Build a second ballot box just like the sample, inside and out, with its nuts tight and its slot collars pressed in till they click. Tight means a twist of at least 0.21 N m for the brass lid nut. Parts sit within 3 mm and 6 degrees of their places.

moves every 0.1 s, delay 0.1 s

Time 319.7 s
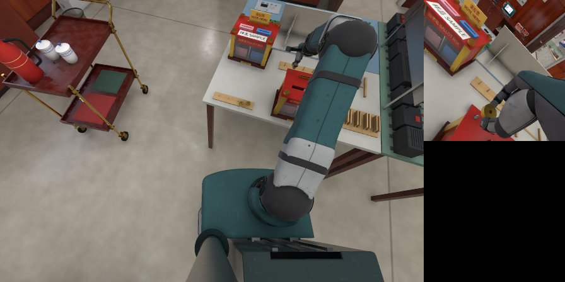C566 R602668430502600499534501594011t516528624i515564625m507545563e569567333 E500566

R500511502
R500514502
R500514501
R500510500
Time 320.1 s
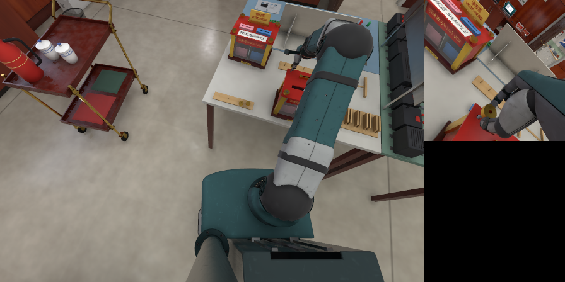C566 R602673431502600499533501594011t516528624i515564625m507545563e569571335 E500566

R500506499
hold
Rt500515496
hold
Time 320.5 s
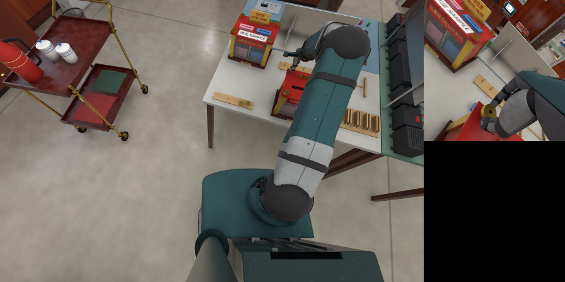C566 R602675431502600499533501594011t516528624i515564625m507545563e569571336 E500566

hold
R500501500
R500503500
R501505500
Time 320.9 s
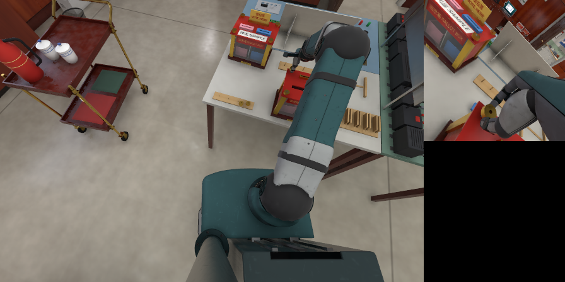C566 R602675431502600499533501594011t515528624i515564625m507545563e569572336 E500566

R501506500
R501505500501502501500
R501503500502507504500
R502501500503511507500
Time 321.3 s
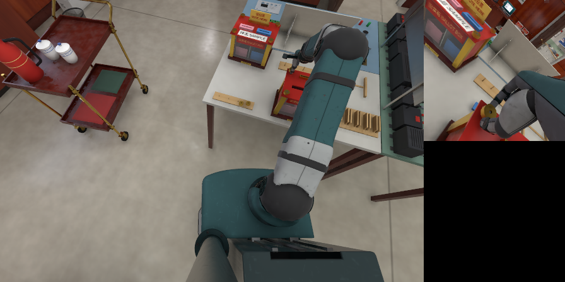C566 R602677431500600500536500593011t515528624i515564625m507545563e570573336 E500566

R503502499504513508500
R500500500500498499500
R499500501
R500500501499497498500
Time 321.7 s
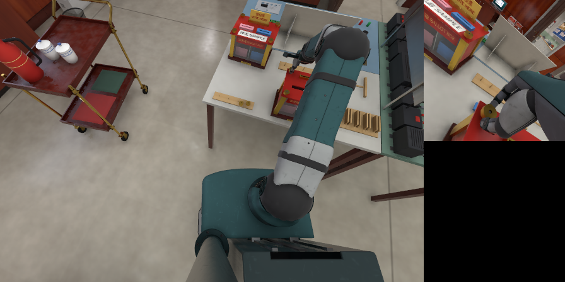C566 R602677431497600502541500591011t515528624i515564625m507545563e570572336 E500566

hold
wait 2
R501500500503506504500
R501501499505511506500
R501501499504508505500
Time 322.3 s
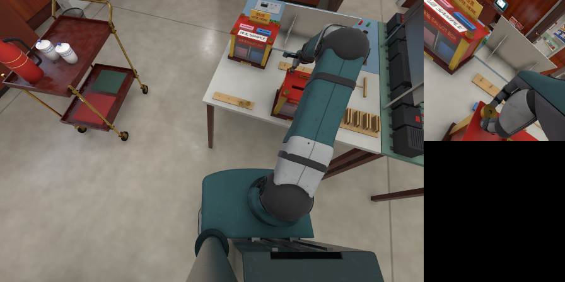C566 R602677431493600504546499589011t515528624i515564625m507545563e570572336 E500566

hold
hold
R500500501500498498500t501512497i502490498
R499499501501494495500t500504499i500497499
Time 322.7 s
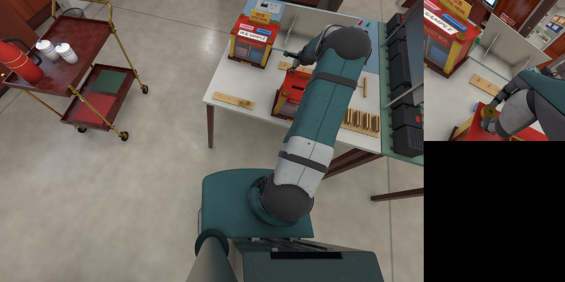C566 R602677431491599507550499586011t514528624i515564625m507545563e570572336 E500566

R498498501501490491500t500499500i500501500
R497498502501486488500t500497500i500503500
R496497504501483485500t500495500i500505500
R497497503502487488500t500484500i500516501m500499505
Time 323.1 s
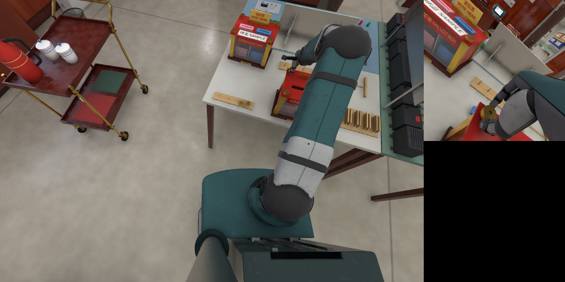C566 R602676431505600508533491594016t515525624i515566625m507545563e569570335 E500566

R498499501t501483499m500499506
R499501500t500489499i500510500m500500506
Rt500498500m499500506
Rm499500505
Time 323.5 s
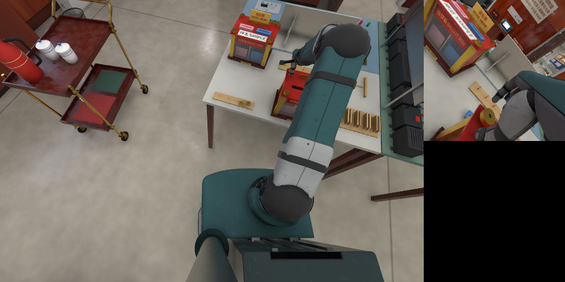C566 R601676432512599510525487596039t515509624i515581626m507544569e568570335 E500566

R499500499t500502501i500501500m500500504
R497499495m500500502
R494498491
R490499492500500501500
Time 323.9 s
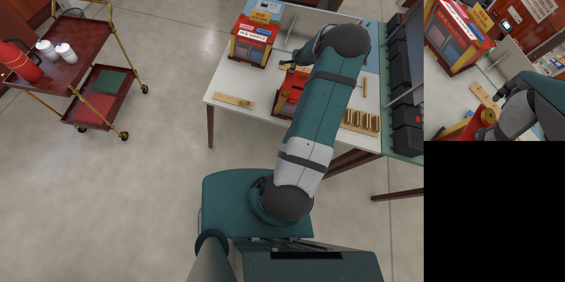C566 R600676431512599510525487596037t515511625i515582625m506544574e568568334 E500566

R487499496
R491500498500500501500
hold
hold
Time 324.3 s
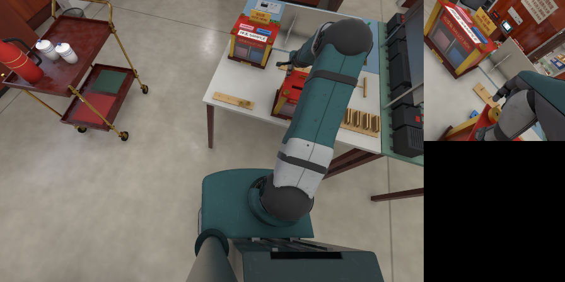C566 R596676429510599511525487596037t515511625i515582625m506544574e566567334 E500566

hold
R499491500
R498484499
R499488499
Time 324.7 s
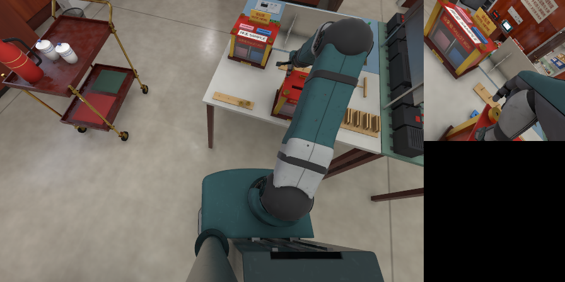C566 R596673429510599511525487596037t515511625i515582625m506544574e566564332 E500566

R500496499
hold
R500500500
R501500501t500504500i500495500
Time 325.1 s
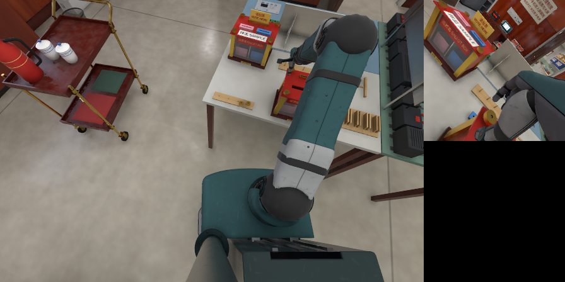C566 R596671428510599510525487596037t515511625i515582625m506544574e565564332 E500566

R508501504498502501500
R515503506496503503500i500495500
R514503506495504504500t500504500
R510503505495504504500t500503499i500496499
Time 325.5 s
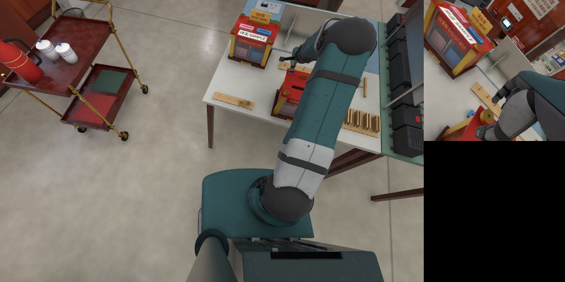C566 R600672430507600506528492596031t515515625i515577625m506544574e568567334 E500566

R506501503496504504500t500502500i500499500
R503501500496503504500
hold
R501500500499501501500
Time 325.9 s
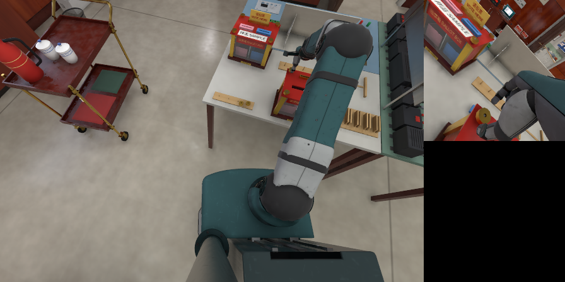C566 R602673431502600499533500594028t515517625i515576625m506544574e569570335 E500566

hold
R500501500
hold
hold
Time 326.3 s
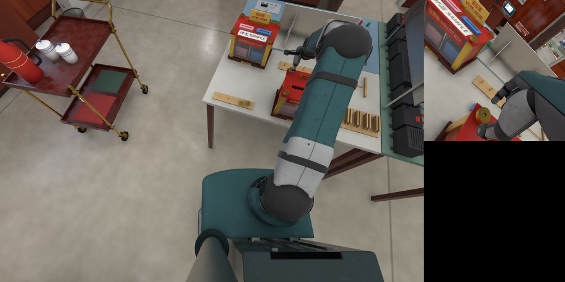C566 R602673431501600499534501594028t515517625i515576625m506544574e569570335 E500566

R500504500
R500509500501500500500
R500511500
R500510500
